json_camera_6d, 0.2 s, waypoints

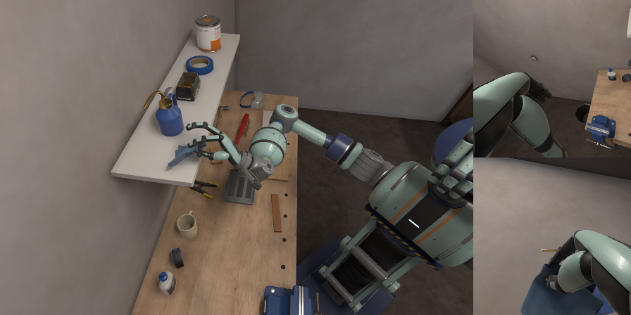R -119 -22 722, -98 12 -14, -6 -92 -38, 21, tips 16 48 121, 21 62 126, 4 106 125, -13 107 121. L 378 15 452, 0 64 77, 81 -45 38, 96, tips 15 12 123, 21 -106 124, 4 -106 125, -13 -107 122. Camera 1144, 0 -64 -76
{"right": {"position": [-0.119, -0.022, 0.722], "rotation": [0.178, 0.366, -0.913, -0.060, -0.922, -0.382], "gripper": 0.021, "thumb": [0.016, 0.048, 0.121], "index": [0.021, 0.062, 0.126], "middle": [0.004, 0.106, 0.125], "ring": [-0.013, 0.107, 0.121]}, "left": {"position": [0.378, 0.015, 0.452], "rotation": [-0.589, -0.618, 0.521, 0.808, -0.451, 0.379], "gripper": 0.096, "thumb": [0.015, 0.012, 0.123], "index": [0.021, -0.106, 0.124], "middle": [0.004, -0.106, 0.125], "ring": [-0.013, -0.107, 0.122]}}

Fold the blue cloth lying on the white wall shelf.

{"right": {"position": [-0.124, -0.035, 0.714], "rotation": [0.141, 0.235, -0.962, -0.155, -0.954, -0.256], "gripper": 0.007, "thumb": [0.018, 0.052, 0.120], "index": [0.022, 0.059, 0.126], "middle": [0.004, 0.106, 0.125], "ring": [-0.013, 0.106, 0.122]}, "left": {"position": [0.377, 0.015, 0.453], "rotation": [-0.589, -0.619, 0.520, 0.808, -0.450, 0.379], "gripper": 0.096, "thumb": [0.015, 0.012, 0.123], "index": [0.021, -0.106, 0.124], "middle": [0.004, -0.106, 0.125], "ring": [-0.013, -0.107, 0.122]}}
